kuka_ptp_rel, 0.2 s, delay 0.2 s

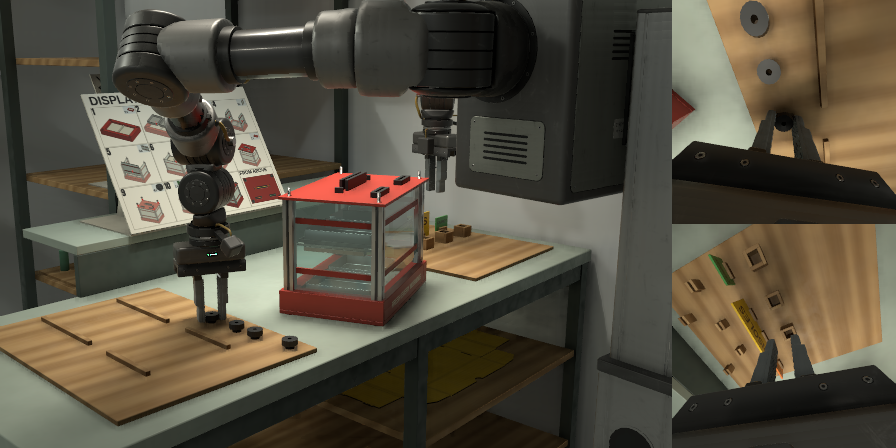R joints 100 24 -123 64 -68 21 41, 642 -318 147, 0 0 -100, -100 0 0, 20. L joints 91 40 -124 95 -56 -2 125, 509 345 24, 0 0 -100, 31 95 0, 24. Torso joints 807. Base. Camera -587 957 454, 76 -61 -22, -63 -78 0

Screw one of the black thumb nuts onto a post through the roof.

L: PTP_REL {A1 1.45, A2 0.41, A3 0.55, A4 1.17, A5 -1.44, A6 0.58, A7 0.64}
L: GRIP(19.3)
